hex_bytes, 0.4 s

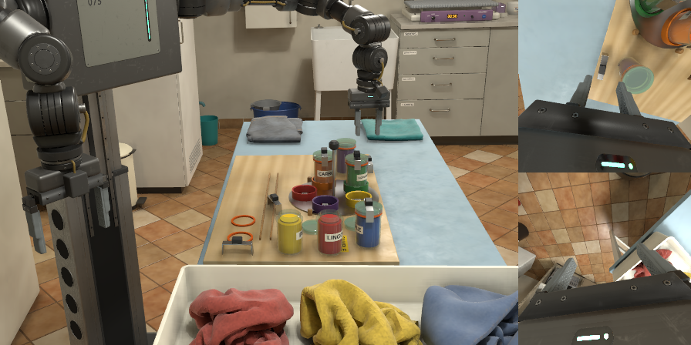R -326 455 933, 0 100 0, 68 0 74, 110. L 291 542 1707, 0 100 0, -100 0 -3, 45. Base. Camera 1522, -1 36 93, 100 4 0

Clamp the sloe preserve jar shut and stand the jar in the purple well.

8008008008008008000007F17C8A207FF8027F8BF9800800800
